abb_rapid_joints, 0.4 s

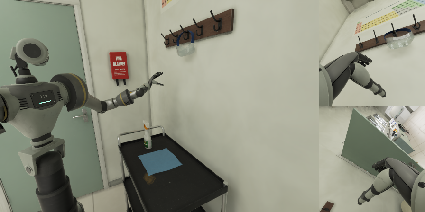R joints 66 86 25 130 -82 85 -44, 243 -291 1680, 64 76 8, 77 -63 -11, 81, tips 13 -10 103, 18 89 104, 3 89 105, -11 90 102, -24 88 86. L joints -28 53 53 97 -67 -21 142, 383 726 1396, 87 48 -4, 14 -35 -93, 81, tips 13 8 104, 17 -86 105, 3 -87 105, -10 -87 102, -23 -84 88. Torso joints 405. Camera 775 -414 1500, -34 91 -26, 94 34 -5
T_ROB_R: MoveAbsJ [65.9,85.6,25.1,129.9,-81.7,85.4,-44.3], vmax, fine, tool0;
T_ROB_R: g_MoveTo 80.6;
T_ROB_R: Set_thumb [12.5,-10.3,103.3];
T_ROB_R: Set_index [17.7,89.0,104.3];
T_ROB_R: Set_middle [3.3,89.5,105.3];
T_ROB_R: Set_ring [-10.5,89.9,102.2];
T_ROB_R: Set_little [-23.7,87.8,85.8];
T_ROB_L: MoveAbsJ [-28.3,53.0,53.5,97.3,-67.0,-21.4,142.2], vmax, fine, tool0;
T_ROB_L: g_MoveTo 80.6;
T_ROB_L: Set_thumb [12.8,8.1,104.0];
T_ROB_L: Set_index [17.5,-85.9,105.3];
T_ROB_L: Set_middle [3.4,-86.8,105.2];
T_ROB_L: Set_ring [-10.4,-87.2,102.0];
T_ROB_L: Set_little [-23.0,-83.6,88.0];
Set_torso [405.4];

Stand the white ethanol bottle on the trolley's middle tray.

T_ROB_R: MoveAbsJ [65.9,85.7,25.1,129.9,-81.7,85.3,-44.3], vmax, fine, tool0;
T_ROB_L: MoveAbsJ [-37.4,44.9,61.0,96.9,-56.5,-8.7,145.3], vmax, fine, tool0;
T_ROB_L: Set_thumb [12.9,8.3,103.6];
T_ROB_L: Set_index [17.5,-86.8,105.3];
T_ROB_L: Set_middle [3.4,-86.9,105.2];
T_ROB_L: Set_ring [-10.5,-87.9,102.0];
T_ROB_L: Set_little [-24.2,-86.3,86.6];
